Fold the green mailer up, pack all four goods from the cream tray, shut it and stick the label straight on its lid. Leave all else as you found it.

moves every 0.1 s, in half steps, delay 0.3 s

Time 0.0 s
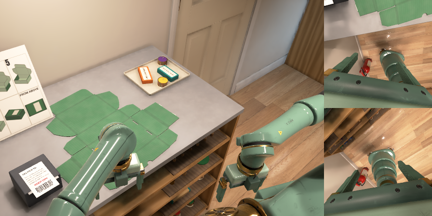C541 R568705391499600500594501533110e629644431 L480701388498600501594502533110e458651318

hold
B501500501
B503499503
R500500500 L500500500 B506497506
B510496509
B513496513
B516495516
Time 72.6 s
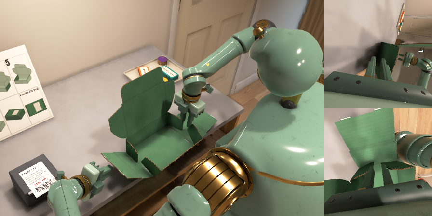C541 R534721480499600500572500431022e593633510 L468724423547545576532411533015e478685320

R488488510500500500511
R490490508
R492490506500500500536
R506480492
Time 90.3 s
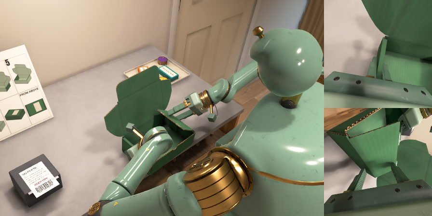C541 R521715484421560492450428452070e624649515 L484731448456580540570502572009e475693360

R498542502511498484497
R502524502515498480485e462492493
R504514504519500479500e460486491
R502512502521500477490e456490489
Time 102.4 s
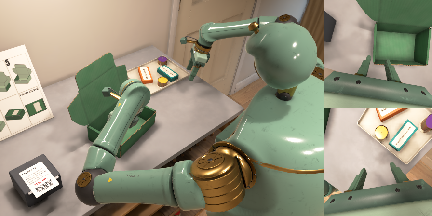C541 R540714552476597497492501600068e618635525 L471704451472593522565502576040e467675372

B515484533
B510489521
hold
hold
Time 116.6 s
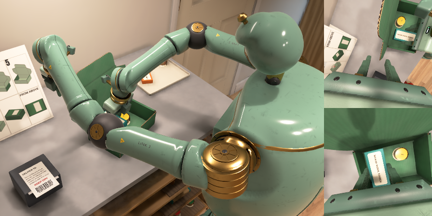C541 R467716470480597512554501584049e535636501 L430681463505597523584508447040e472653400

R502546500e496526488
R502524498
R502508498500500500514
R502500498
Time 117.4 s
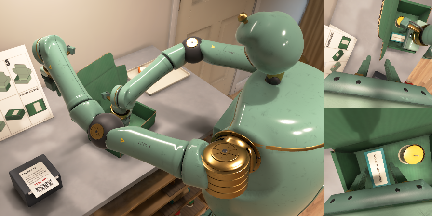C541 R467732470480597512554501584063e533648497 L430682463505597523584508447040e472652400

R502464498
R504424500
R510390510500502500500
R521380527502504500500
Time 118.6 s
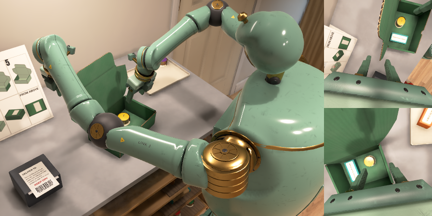C541 R488707500479596518565500576063e552625523 L430682463505597523584508447040e472652400

R545512650506526502500
R529518655506528502500
R523520653506530502500e539538521
R525516651506530504500e531538517
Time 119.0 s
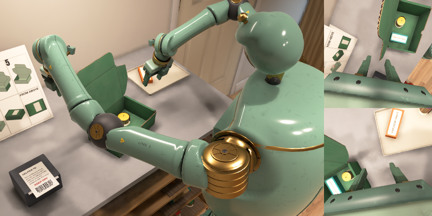C541 R502707528480595523576500565065e572625537 L430681463505597524584508447040e472653399

R529512653508530504500e522532511
R531510657508532504503
R527510653508532504500
R521512643508528504500
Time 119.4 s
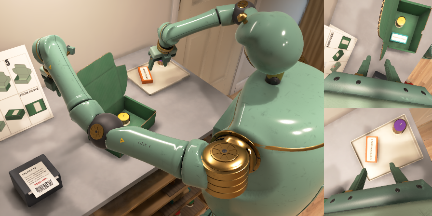C541 R507711560484594530588500548065e582632542 L430681463505597524584508447040e472653399

R514506615508522504500
R509502580506518504500
R505498542504510502500
R500498514
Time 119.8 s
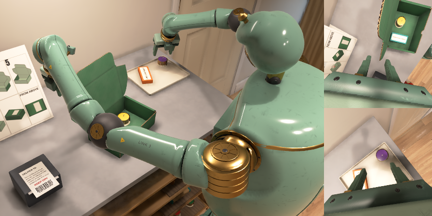C541 R512714592489592537596500528068e580639542 L430682463505597523584508447040e472652399

hold
hold
hold
hold
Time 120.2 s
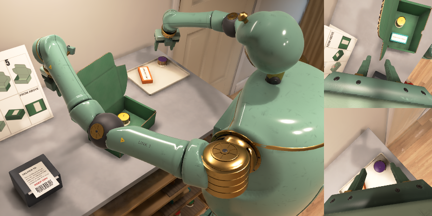C541 R513714599491592539598501522068e575644540 L430681463505597523584508447040e472652400

R500498500
R498498500
hold
hold
hold
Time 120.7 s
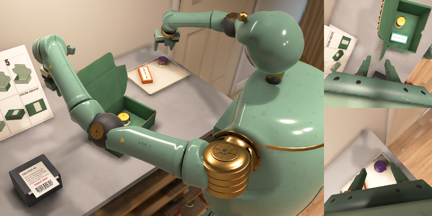C541 R512714600491592539598501522068e575644540 L430681463505597523584508447040e472652400

R502520502
R504542504
R502558502
R498562500
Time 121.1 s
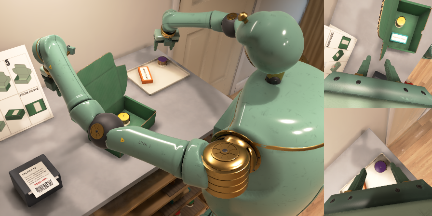C541 R512715600490591539598501522068e574644540 L430681463505597523584508447040e472652400

R498556498
R498544498
R500522498
R500506500
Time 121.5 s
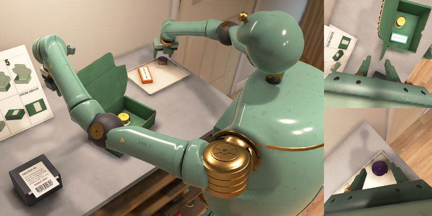C541 R512727600491592539598500522068e571651537 L430681463505597523584508447040e472652400

hold
hold
hold
R502498498500500500473
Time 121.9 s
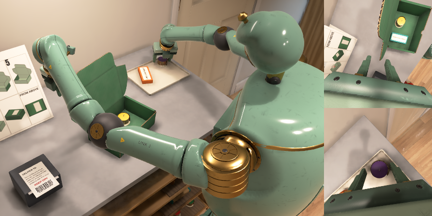C541 R512732600491592539598501522068e568656535 L430681463505597523584508447040e472652400

R502500498
R502500500
R502500500
hold
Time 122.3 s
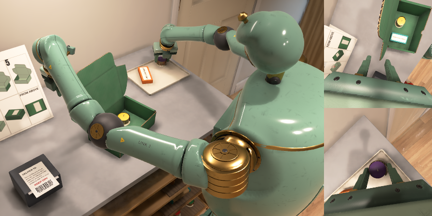C541 R512732600491592539598501522049e568656535 L430681463505597523584508447040e472652400

R502500500500500500491
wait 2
R502468498
R500434492e529442525
R495416464500494500500e543422531
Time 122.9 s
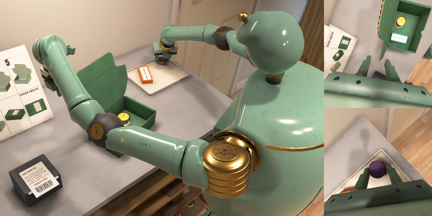C541 R512732600491592539598501522048e568656535 L430681463505597523584508447040e472652400

R490420428500486500500e557418528
R485442395498480500500
R482468373498476500500
R478486365498474500500
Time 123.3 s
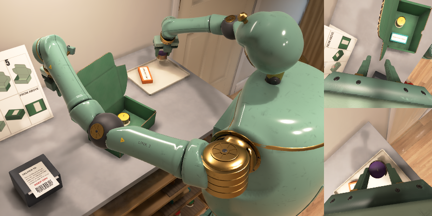C541 R512719595489591540597500525048e574646540 L430681463505597523584508447040e472652400

R476488363498474500500
R480486363498474500500e494472496
R486484363500472500500
R487482361498472500500
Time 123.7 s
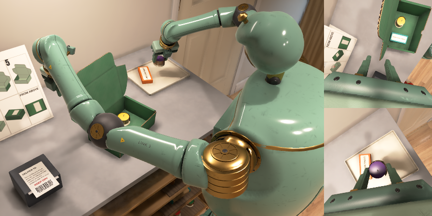C541 R508713569482591537591501542048e583635543 L430681463505597523584508447040e472652400

R483482361498472498500
R477486361498474498500
R471490361500474500500
R460500365500474500500e423490461
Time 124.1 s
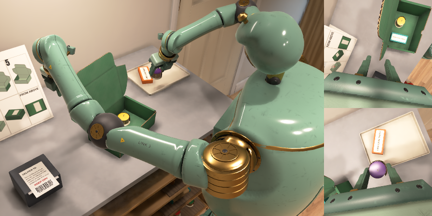C541 R505709541475591533581501559048e582630542 L430681463505597523584508447040e472652400

R450510368498474500500e414494451
R444514372498474500500e414504445
R442514380498476502500
R451514400500480502500
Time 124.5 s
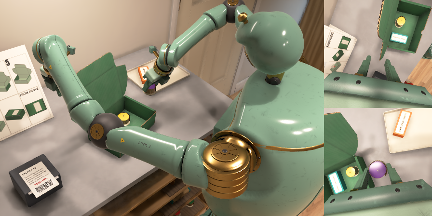C541 R498709512470591528568500573048e569627536 L430681463505597523584508447040e472652400

R464512425500484502500
R479506459
hold
hold
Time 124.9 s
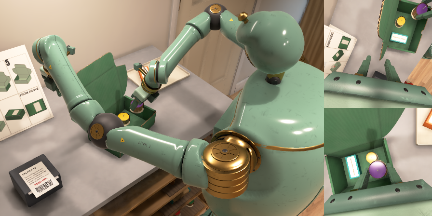C541 R487712489466591523556500583048e552629524 L430681463505597523584508447040e472652400

hold
hold
hold
hold
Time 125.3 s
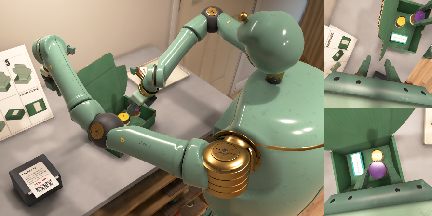C541 R485712486465591521554501584048e549630521 L430681463505597523584508447040e472652400

R502500500
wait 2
R502498500
hold
R504510498
R508534496
R510558496
R508574498500498500500
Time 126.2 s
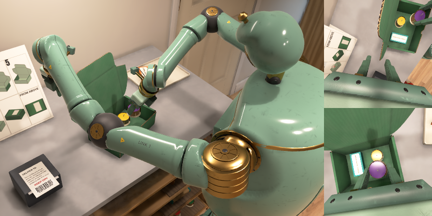C541 R485713486465591521554501584048e549630521 L430681463505597523584508447040e472652400

R504570500
R502554500
R502532500
R502514498
